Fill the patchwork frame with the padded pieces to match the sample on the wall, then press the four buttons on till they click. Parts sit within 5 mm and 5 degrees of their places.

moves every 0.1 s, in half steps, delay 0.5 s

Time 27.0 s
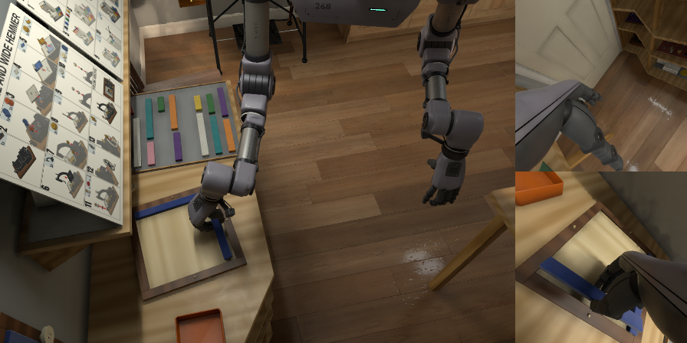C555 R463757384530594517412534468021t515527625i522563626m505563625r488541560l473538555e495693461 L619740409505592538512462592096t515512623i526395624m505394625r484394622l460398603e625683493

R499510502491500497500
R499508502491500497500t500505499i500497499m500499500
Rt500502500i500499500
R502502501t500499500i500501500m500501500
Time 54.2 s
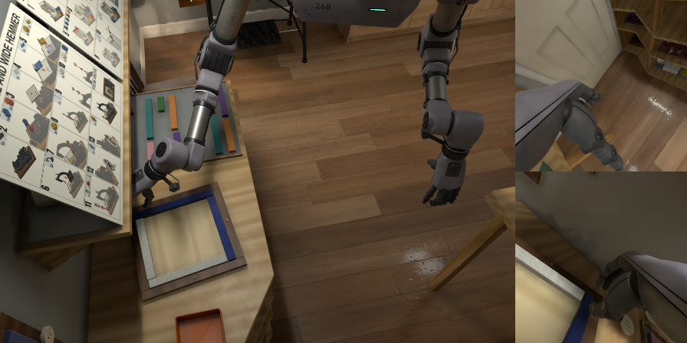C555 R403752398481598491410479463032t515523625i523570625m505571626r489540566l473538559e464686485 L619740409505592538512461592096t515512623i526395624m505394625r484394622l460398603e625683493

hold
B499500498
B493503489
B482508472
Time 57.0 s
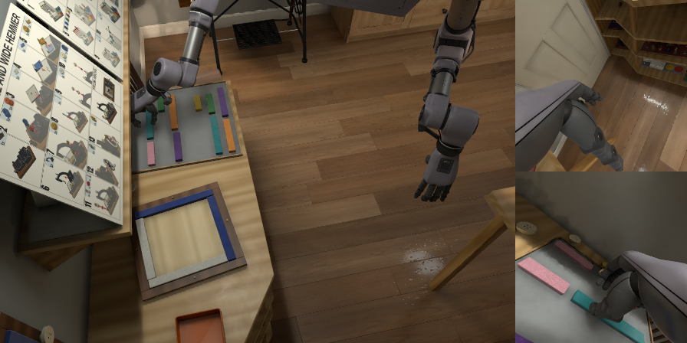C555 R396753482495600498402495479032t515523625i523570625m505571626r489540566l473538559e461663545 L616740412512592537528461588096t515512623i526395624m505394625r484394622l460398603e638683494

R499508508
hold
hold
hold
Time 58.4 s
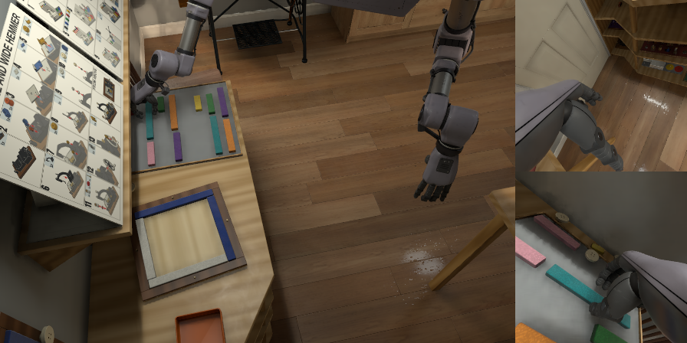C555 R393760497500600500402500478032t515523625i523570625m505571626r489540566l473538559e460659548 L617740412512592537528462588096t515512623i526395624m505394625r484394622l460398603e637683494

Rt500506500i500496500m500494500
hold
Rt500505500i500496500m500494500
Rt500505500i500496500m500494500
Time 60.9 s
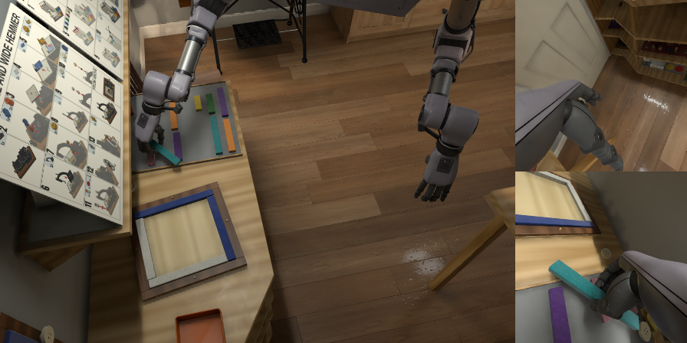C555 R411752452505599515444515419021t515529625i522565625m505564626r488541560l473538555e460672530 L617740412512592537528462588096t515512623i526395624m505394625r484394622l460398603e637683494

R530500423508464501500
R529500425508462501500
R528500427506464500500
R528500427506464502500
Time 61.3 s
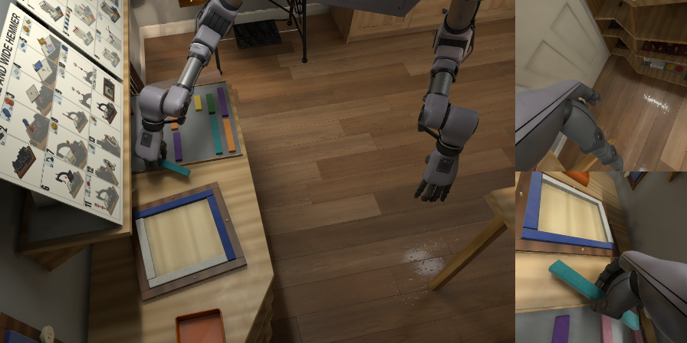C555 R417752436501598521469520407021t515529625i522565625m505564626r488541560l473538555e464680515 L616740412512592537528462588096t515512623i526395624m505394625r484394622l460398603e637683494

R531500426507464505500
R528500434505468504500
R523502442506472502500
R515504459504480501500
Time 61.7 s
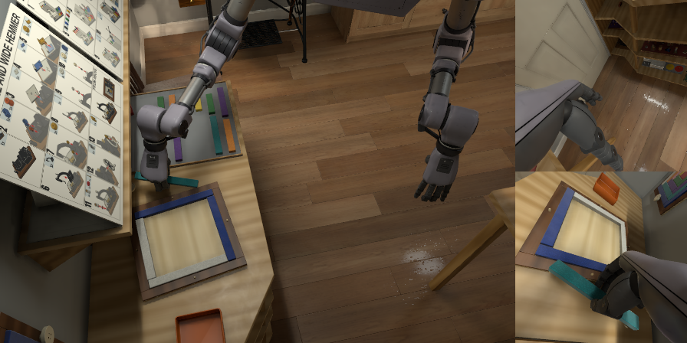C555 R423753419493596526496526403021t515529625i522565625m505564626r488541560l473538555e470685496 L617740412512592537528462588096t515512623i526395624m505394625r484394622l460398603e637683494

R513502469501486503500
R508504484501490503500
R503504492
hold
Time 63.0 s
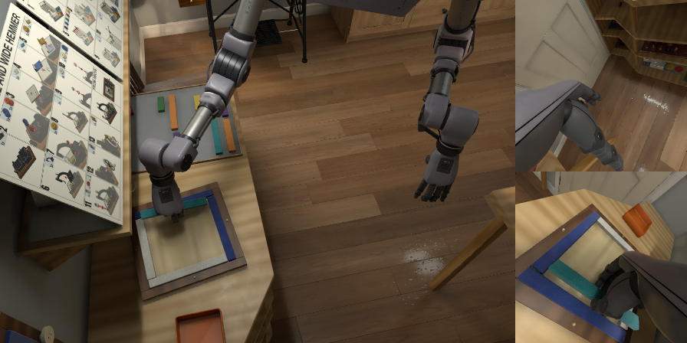C555 R432754396480594527531533411021t515529625i522565625m505564626r488541560l473538555e477682467 L617740412512592537528462588096t515512623i526395624m505394625r484394622l460398603e637683494

R505508504501498498500
R505504504501498496500
R501508503503500492500
R497512501504500489500
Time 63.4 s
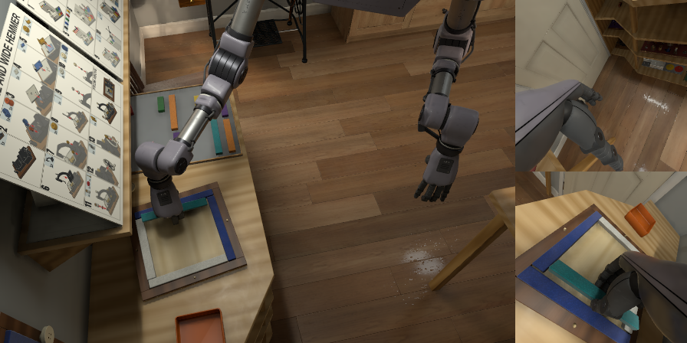C555 R432756396483594528534533412021t515529625i522565625m505564626r488541560l473538555e475680464 L617740412512592537528462588096t515512623i526395624m505394625r484394622l460398603e637683494

R496512499504500489500
R496510499505502491500t500505499i500498499m500498499
Rt500502500i500499500m500499500
Rt500499500i500501500m500501500
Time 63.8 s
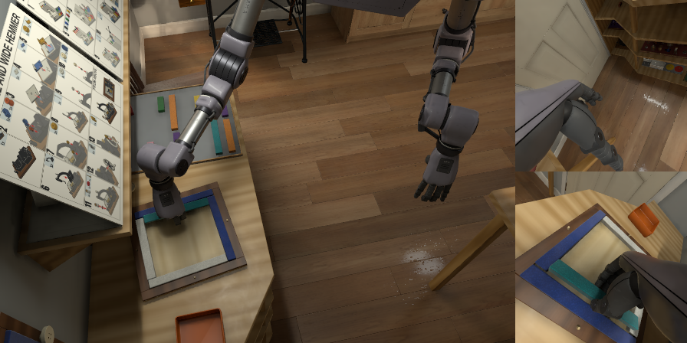C555 R433759397484594529536533413021t515529625i522565625m505564626r488541560l473538555e475680464 L616740412512592537528462588096t515512623i526395624m505394625r484394622l460398603e637683494

hold
Rt500499500i500501500m500501500
Rt500499500i500502500m500501500
Rt500497500i500503500m500503500
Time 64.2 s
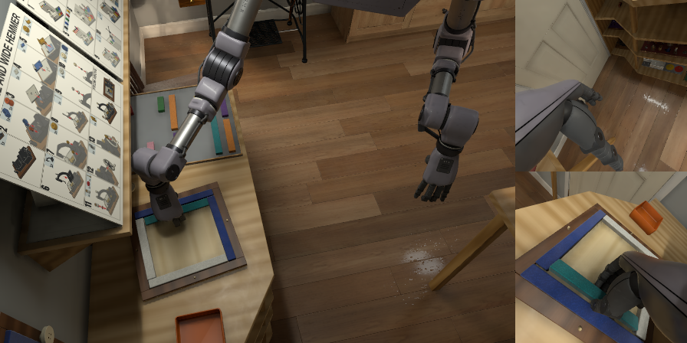C555 R432761397492594532538533413021t515529625i522565625m505564626r488541560l473538555e472675457 L616740412512592537528462588096t515512623i526395624m505394625r484394622l460398603e637683494

Rt500495500i500505500m500505500r500500502l500500501
Rt500497500i500503500r500499504l500499503
Rr500499504l500499504
Rm500502500r500499504
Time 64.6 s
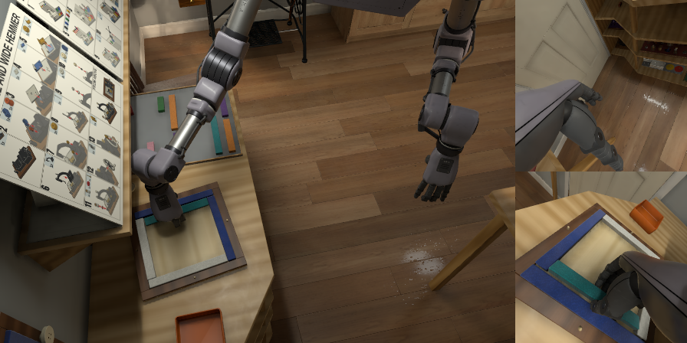C555 R432761397492594532538533414023t515527625i522566625m505565626r488541560l473538555e472675457 L616740412512592537528462588096t515512623i526395624m505394625r484394622l460398603e637683494

Ri500501500l500500502
R499500502
R496498511m500501500
R493496519
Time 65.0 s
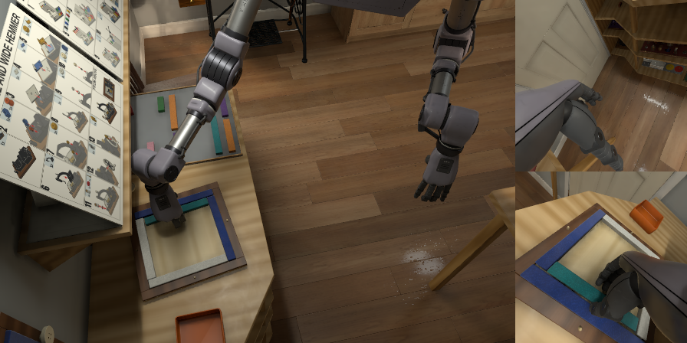C555 R432761397492594532538533414031t514523625i523570625m505569626r489540563l473538557e472675457 L616740412512592537528462588096t515512623i526395624m505394625r484394622l460398603e637683494

R493496519
R497498509
R503498492i500499500m500499500
R507498481i500498500
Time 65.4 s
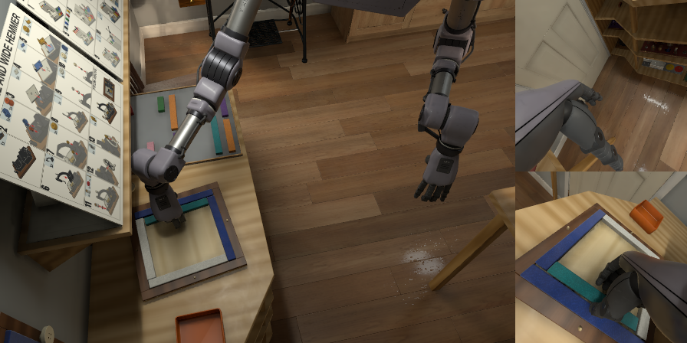C555 R432761397492594532538533414032t514523625i523570625m505570625r489540566l473538559e472675457 L616740412512592537528462588096t515512623i526395624m505394625r484394622l460398603e637683494

R507488481
R504478489
R501484496
hold
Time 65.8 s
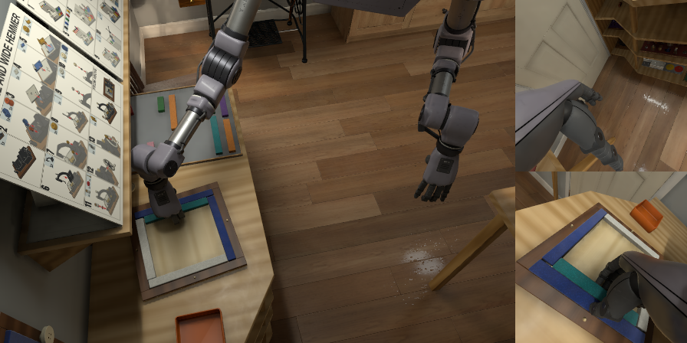C555 R431760400492594532538533413034t514523625i523572625m505572625r489540566l473538559e471677461 L617740412512592537528462588096t515512623i526395624m505394625r484394622l460398603e637683494

hold
hold
R504488512498508499500
R508476526496516499500
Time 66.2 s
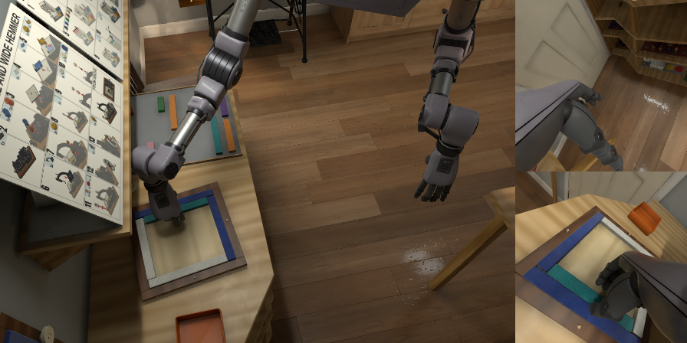C555 R432758397492594532538533413032t514523625i523570625m505570625r489540566l473538559e472676459 L616740412512592537528462588096t515512623i526395624m505394625r484394622l460398603e637683494

R511480546494526498500
R514486556494534500500
R517494559494536500500
R517498559494536498500
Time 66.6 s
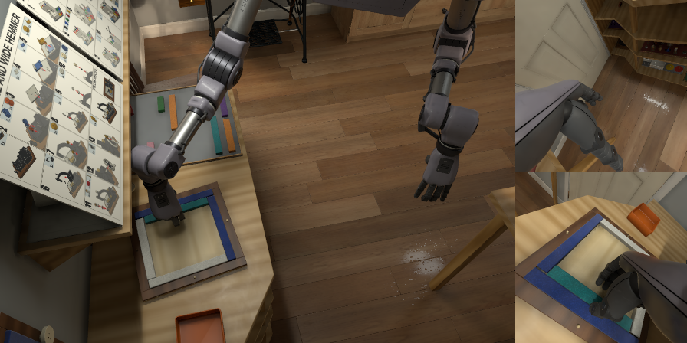C555 R432757397492594532537533413032t514523625i523570625m505570625r489540566l473538559e472676459 L616740412512592537528462588096t515512623i526395624m505394625r484394622l460398603e637683494

R517498559492536499500
R515500559493536502500
R516502561494538500500
R518500557494536500500
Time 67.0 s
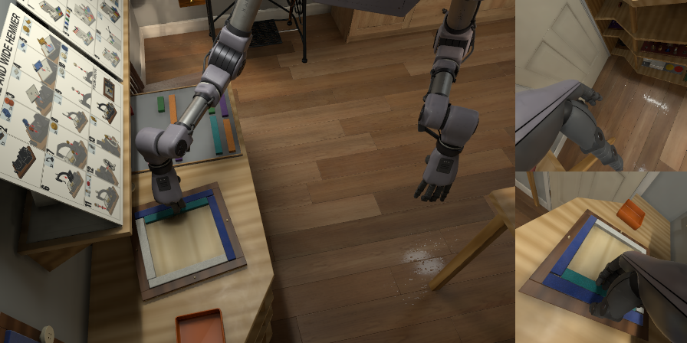C555 R435753406498596529518529406032t514523625i523570625m505570625r489540566l473538559e474684477 L616740412512592537528461588096t515512623i526395624m505394625r484394622l460398603e637683494

R517500559493536502500
R517502559494536504500
R518502557494536504500
R518500557495536502500
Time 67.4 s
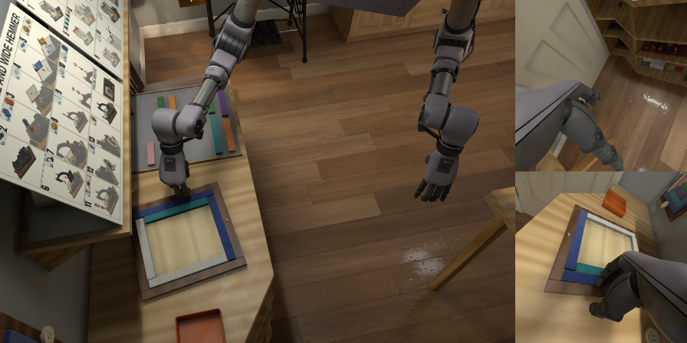C555 R439752419506597523491524403032t514523625i523570625m505570625r489540566l473538559e476688498 L617740412512592537528461588096t515512623i526395624m505394625r484394622l460398603e637683494

R517500559495536502500
R517502559494536504500
R520502558496536505500
R520502558496536505500
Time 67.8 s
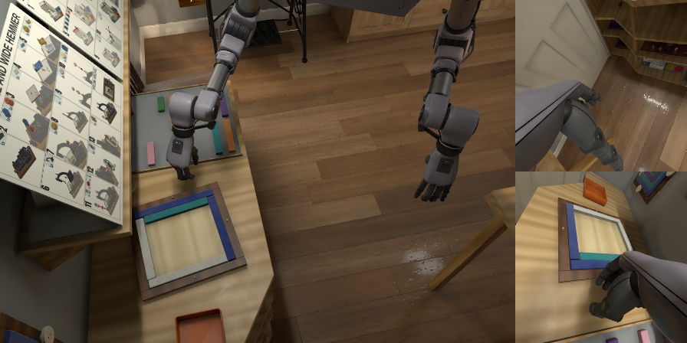C555 R443752432509598516465518408032t514523625i523570625m505570625r489540566l473538559e480687516 L616740412512592537528461588096t515512623i526395624m505394625r484394622l460398603e637683494

R518500557495536507500
R518500557497534508500
R518502555498536506500
R518502555498536506500
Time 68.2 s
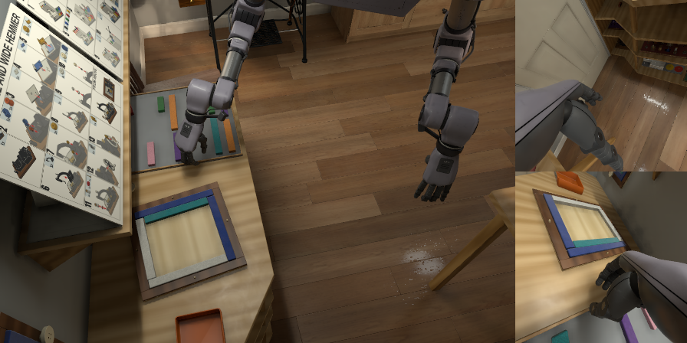C555 R447752444510599509440513421032t514523625i523570625m505570625r489540566l473538559e487684531 L616740412512592537528461588096t515512623i526395624m505394625r484394622l460398603e637683494

R518502555498536506500
R520504558498536506500
R518508551498532506500
R514510543500528506500
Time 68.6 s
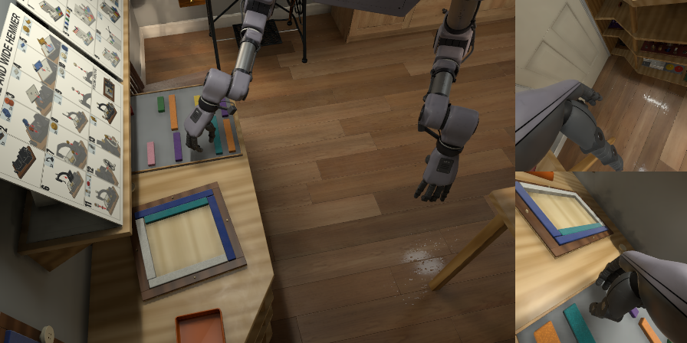C555 R451752457507600504420508440032t514523625i523570625m505570625r489540566l473538559e497680541 L616740412512592537528461588096t515512623i526395624m505394625r484394622l460398603e637683494

R510510531501520504500
R507510522501514503500
R503508514499508502500
R502506507500504500500
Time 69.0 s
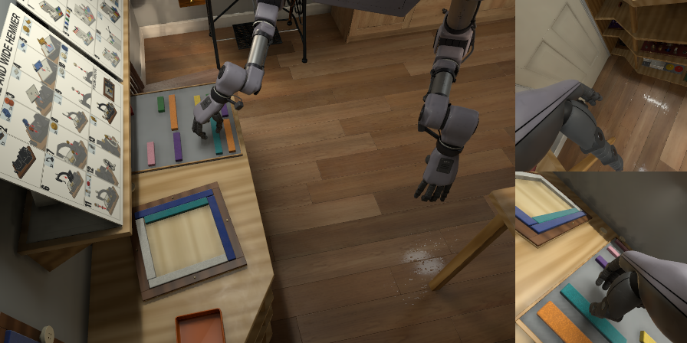C555 R454753469503600500407503464032t514523625i523570625m505570625r489540566l473538559e506677548 L617740412512592537528461588096t515512623i526395624m505394625r484394622l460398603e637683494

R499504502
hold
hold
hold
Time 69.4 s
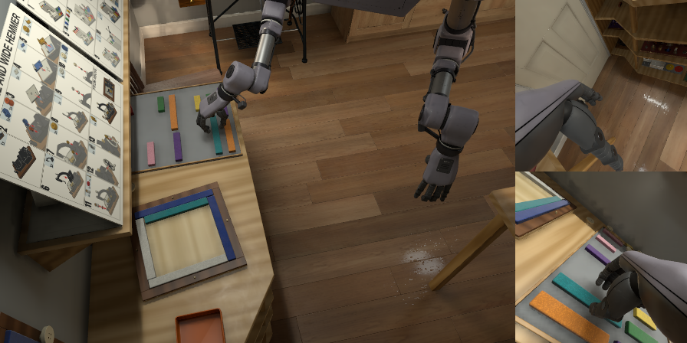C555 R456755476500600500403500478032t514523625i523570625m505570625r489540566l473538559e512675550 L616740412512592537528462588096t515512623i526395624m505394625r484394622l460398603e637683494

R501520498
R501540498
R502538501
R502522501
R500510500
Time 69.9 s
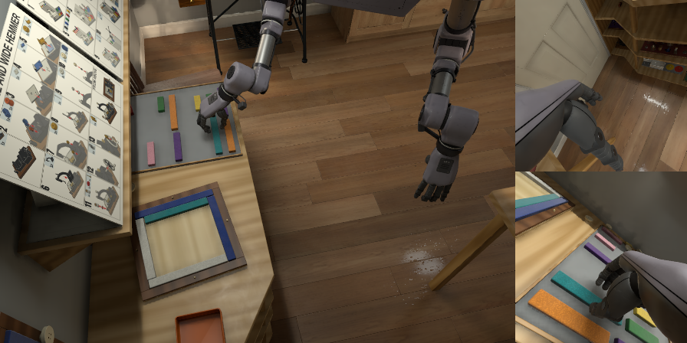C555 R456756476500600500402500478032t514523625i523570625m505570625r489540566l473538559e512675550 L616740412512592537528462588096t515512623i526395624m505394625r484394622l460398603e637683494

hold
hold
Rt501504500i500498500m500498500
Rt501507500i500495500m500495500
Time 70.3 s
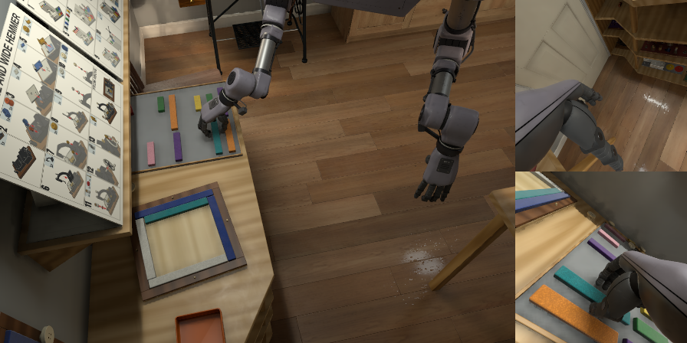C555 R457762476500600500402500478032t514523625i523570625m505570625r489540566l473538559e513677547 L617740412512592537528462588096t515512623i526395624m505394625r484394622l460398603e637683494

Rm500495500
Rt500506500i499495500m500495500
Rt500501500i500499500m500495500
Rt500504498i500498499m500499499
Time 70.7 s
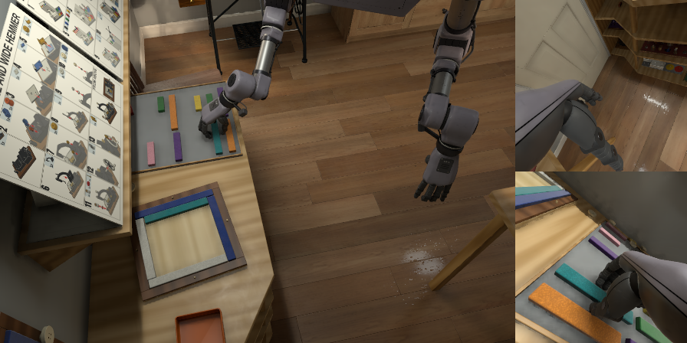C555 R457763476500600500402500478032t514523625i523570625m505570625r489540566l473538559e513678547 L616740412512592537528462588096t515512623i526395624m505394625r484394622l460398603e637683494

R500496500t500507498i500497499m500498499r500501498l500500498
R501476498r500500497
R500456489m500497499r500500497l500500497
R498452457503498497500t501506499r500500497
R501462422505498493500
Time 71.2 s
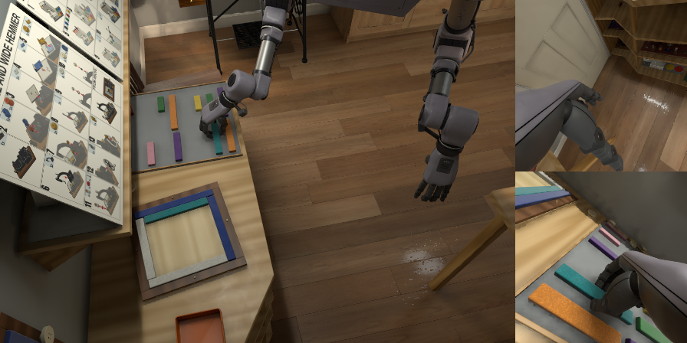C555 R456763476500600500402500478022t515529625i522566626m505565626r489540566l473538559e512677547 L616740412512592537528462588096t515512623i526395624m505394625r484394622l460398603e637683494

R499476396505496491500r500501498l500501498
R500492394506496489500
R498498393508496490500
R500500394507496492500
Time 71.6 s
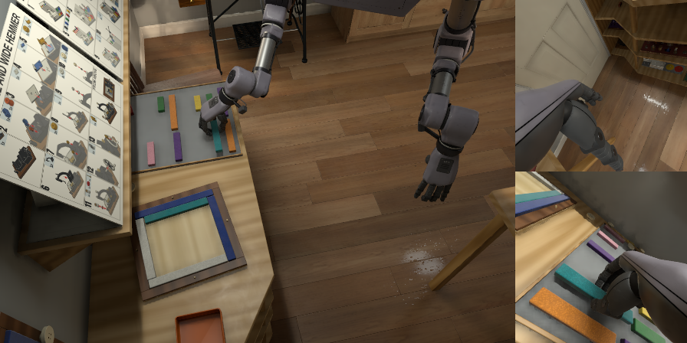C555 R456758475500600500402500478021t515530625i522566625m505566626r489540563l473538557e513677548 L617740412512592537528461588096t515512623i526395624m505394625r484394622l460398603e637683494

R499500391505496491500
R499500391506496489500
R499498396506494489500
R500498394505494491500
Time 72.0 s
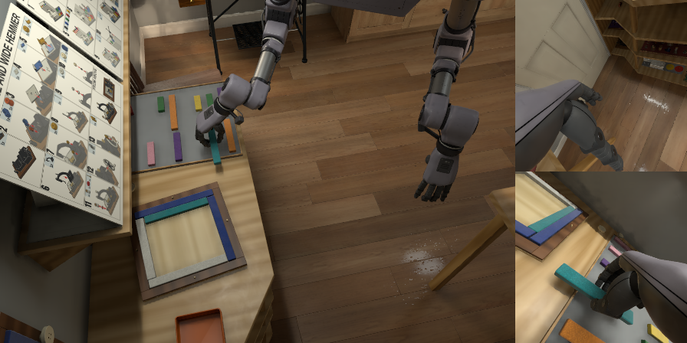C555 R457752455507600504403507476021t515530625i522566625m505565625r488541561l473538555e514686531 L617740412512592537528462588096t515512623i526395624m505394625r484394622l460398603e637683494

R500500394507496492500
R499500391507496492500
R498498393505496491500
R500500398505496491500
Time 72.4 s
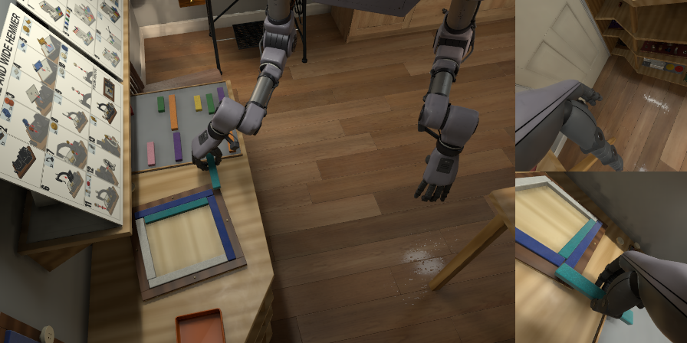C555 R457753432514599509405516474021t515530625i522566625m505565625r488541560l473539554e512693506 L616740412512592537528462588096t515512623i526395624m505394625r484394622l460398603e637683494

R500500404505496491500
R500502417505496493500
R498502440503496497500
R500504460501498498500
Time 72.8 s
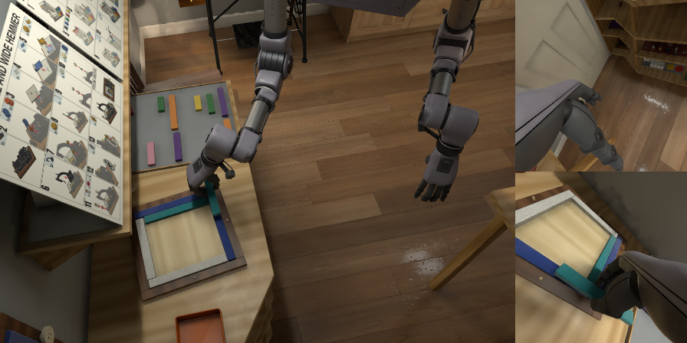C555 R457752406521597516407524471021t515530625i522566625m505565625r488541560l473539554e506691475 L616740412512592536528462588096t515512623i526395624m505394625r484394622l460398603e637683494

R500504477501500498500
R500504487
hold
hold
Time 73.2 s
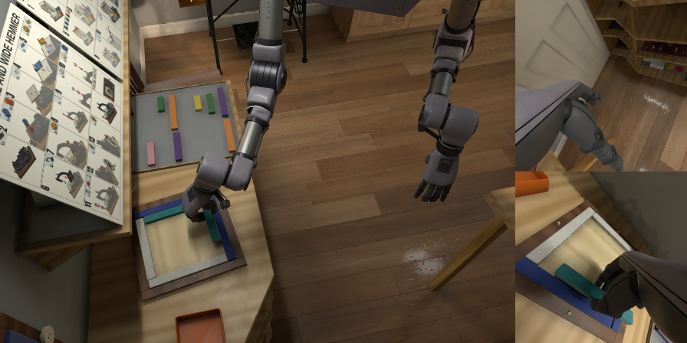C555 R458753388526594520410531470021t515530625i522566625m505565625r488541560l473539554e502684459 L616740412512592536528462588096t515512623i526395624m505394625r484394622l460398603e637683494

hold
R500512500499498497500
R501524498499498496500
R503522497499498497500
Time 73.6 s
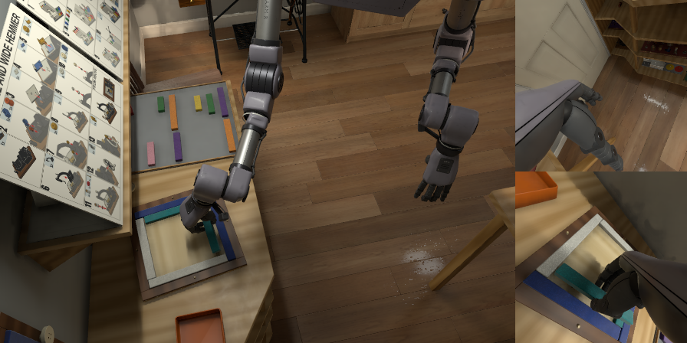C555 R457753382527594522411533469021t515530625i522566625m505565625r488541560l473539554e500680451 L616740412512592537528462588096t515512623i526395624m505394625r484394622l460398603e637683494

R504514495
R504508495498498499500
R504506495496498499500
R503508497491500497500
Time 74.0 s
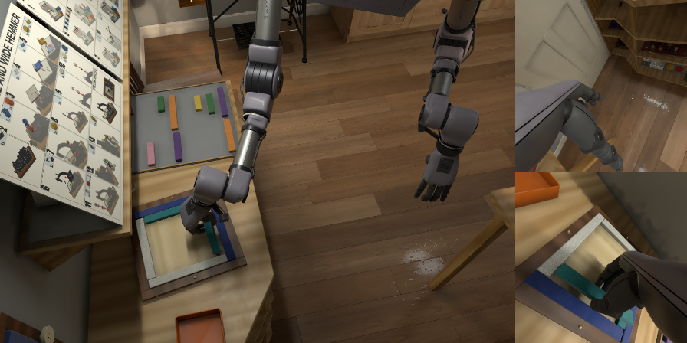C555 R458756381528593522411534468021t515530625i522566625m505565625r488541560l473539554e499679450 L617740412512592537528462588096t515512623i526395624m505394625r484394622l460398603e637683494

R502510501487500495500
R499510502487500495500
R499508502489502496500t502505499
Rt501502500i500499500m500499500
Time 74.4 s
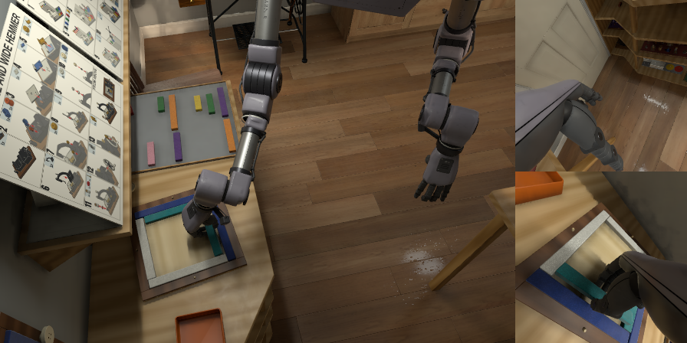C555 R458758381528593521412534467021t515530625i522565625m505565625r488541560l473539554e499679449 L616740412512592537528461588096t515512623i526395624m505394625r484394622l460398603e637683494

Rt499500500i500501500m500501500
Rt499500500
Rt500499500i500502500m500502500
hold
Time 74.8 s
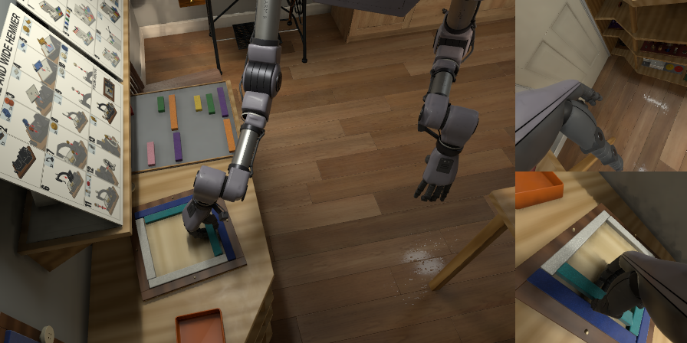C555 R459761381531594513413534464021t514529625i522565625m505565625r488541560l473539554e499681453 L616740412512592537528461588096t515512623i526395624m505394625r484394622l460398603e637683494

Rt501497500i500503500m500503500
Rt501495500i500504500m500504500r500500502l500500502
Ri500503500m500503500r500499504l500499503
Rt500498499i500501500r500499504l500499504
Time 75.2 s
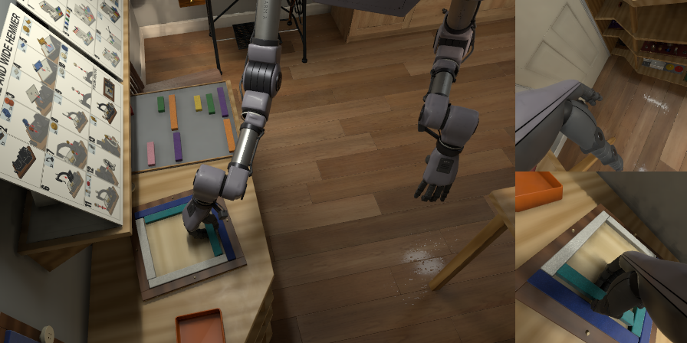C555 R459761381532594512413534464023t514528625i522567626m505566625r488541560l473539554e499682455 L617740412512592537528462588096t515512623i526395624m505394625r484394622l460398603e637683494

Rr500499503
Rr500500502l500500502
R502500501
R511498504
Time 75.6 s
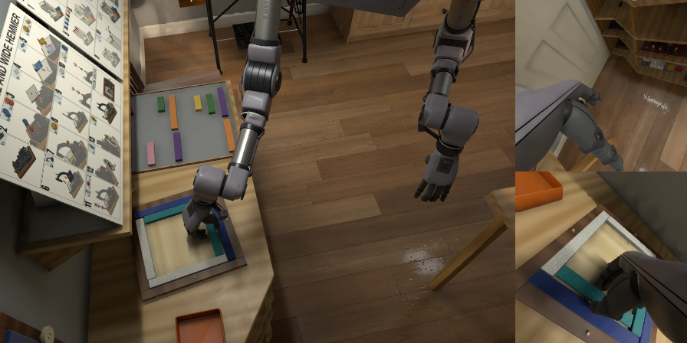C555 R459761381532594512413534464030t515524625i523570625m505570626r489541561l473538555e499682455 L617740412512592537528462588096t515512623i526395624m505394625r484394622l460398603e637683494

R520496509
R518498509
R509500503
R494502498
R483500494
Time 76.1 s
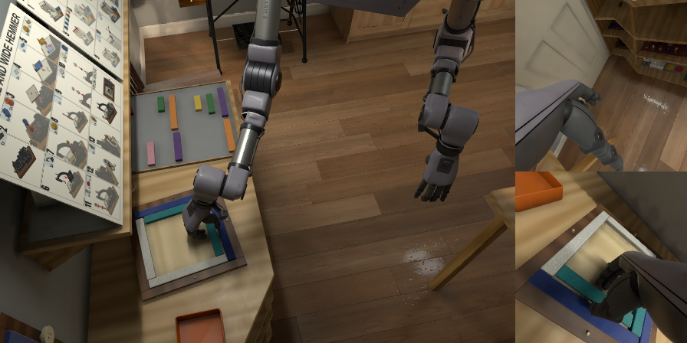C555 R459761381532594512413534464032t515523624i523570625m505571626r489540566l473538559e499682455 L616740412512592537528462588096t515512623i526395624m505394625r484394622l460398603e637683494

R479488493
R487476495
R496484499
hold
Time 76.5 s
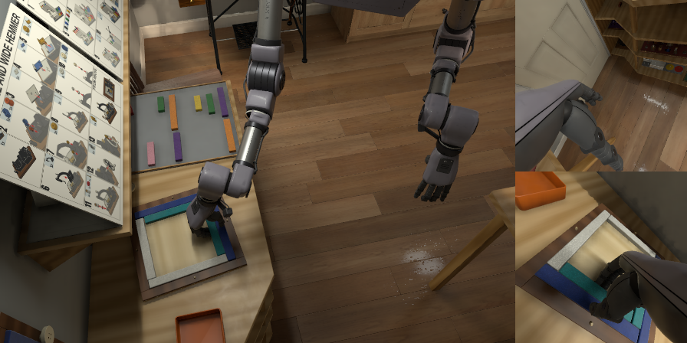C555 R462760382532594511413534464033t515523624i523572626m505572626r489540566l473538559e501684457 L616740412512592537528462588096t515512623i526395624m505394625r484394622l460398603e637683494

hold
hold
hold
R494486517
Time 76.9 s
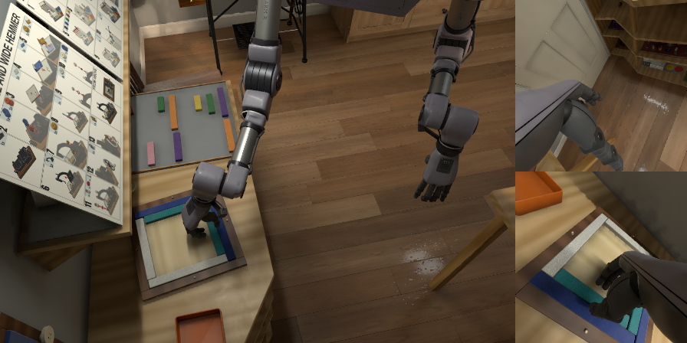C555 R458758381532594511413534464032t515523624i523571626m505571626r489540566l473538559e499683456 L616740412512592537528462588096t515512623i526395624m505394625r484394622l460398603e637683494

R488472538499500502500
R480476567498502506500
R471488585497504508500
R467494599498504506500
R466498600498504506500
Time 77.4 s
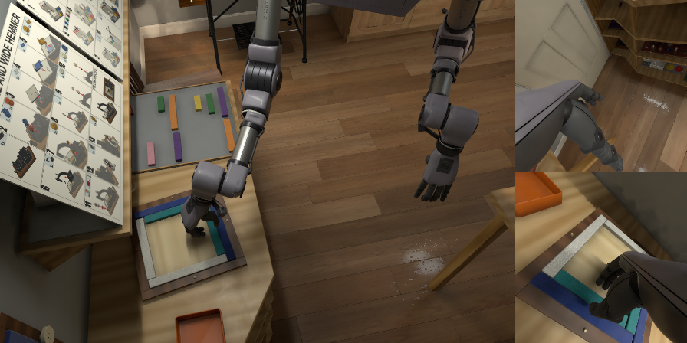C555 R458757381532594512413534464032t515523624i523571626m505571626r489540566l473538559e499683456 L617740412512592537528462588096t515512623i526395624m505394625r484394622l460398603e637683494

R467500599499504508500
R469502599499504508500
R469500599497504508500
R467500597498504506500
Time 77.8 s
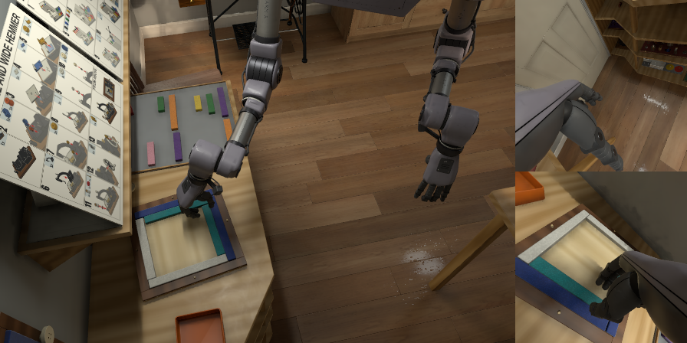C555 R453752397528596509411529465032t515523624i523571626m505571626r489540566l473538559e500689470 L617740412512592537528461588096t515512623i526395624m505394625r484394622l460398603e637683494

R467500597500504506500
R468500595497504508500
R469500599497504508500
R468500601499504508500
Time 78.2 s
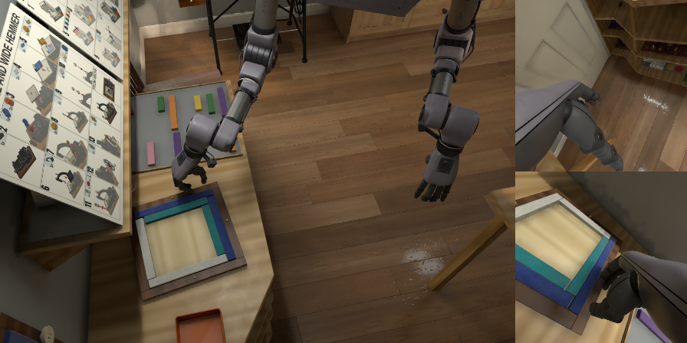C555 R445752418523597507408524467032t515523624i523571626m505571626r489540566l473538559e497693492 L617740412512592537528461588096t515512623i526395624m505394625r484394622l460398603e637683494

R468500595499504508500
R468502595498504506500
R467500599498504506500
R467500599499504508500
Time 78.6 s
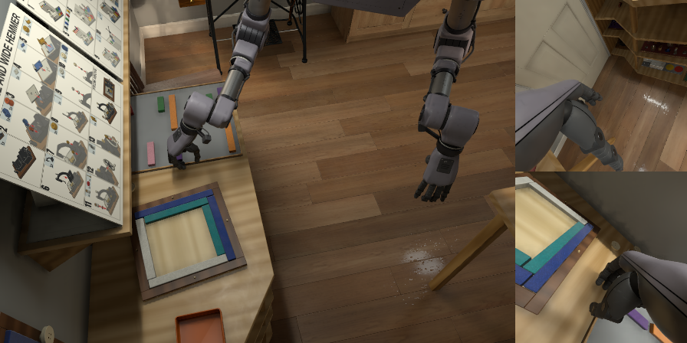C555 R438752440517598504406518470032t515523624i523571626m505571626r489540566l473538559e491690515 L617740412512592537528461588096t515512623i526395624m505394625r484394622l460398603e638683494

R467500597499504508500
R467500597497504508500
R467500597497504508500
R470502595499504508500
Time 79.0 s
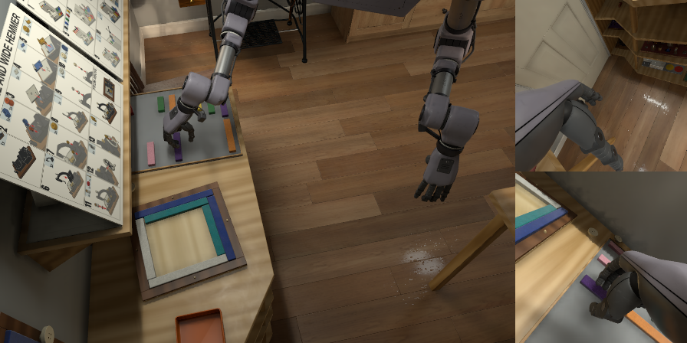C555 R431752461512599503405513473032t515523624i523571626m505571626r489540566l473538559e482680537 L617740412512592537528461588096t515512623i526395624m505394625r484394622l460398603e638683494

R473504586499504508500
R476508572498504506500
R480510556499502504500
R486512540
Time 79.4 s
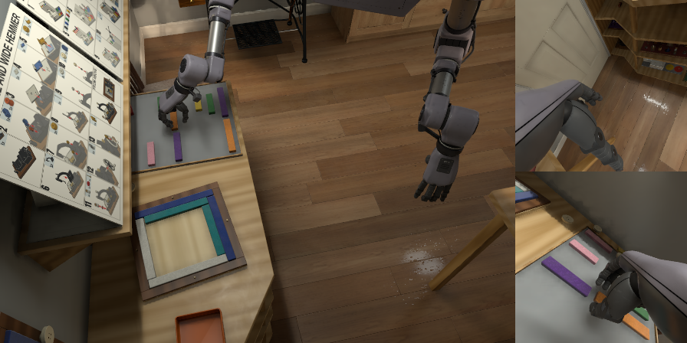C555 R423752483506600501403506475032t515523624i523571626m505571626r489540566l473538559e472663553 L616740412512592537528461588096t515512623i526395624m505394625r484394622l460398603e638683494

R493510519501502503500
R499508508
hold
hold
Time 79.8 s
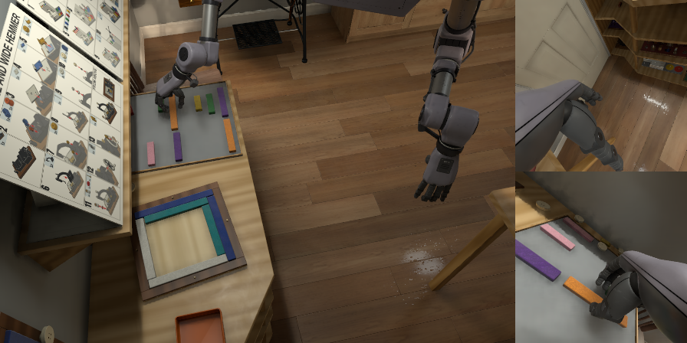C555 R417753501501600500402501478032t515523624i523571626m505571626r489540566l473538559e466650560 L616740412512592537528461588096t515512623i526395624m505394625r484394622l460398603e637683494

hold
R496522501
R494542500500502500500
R499538497
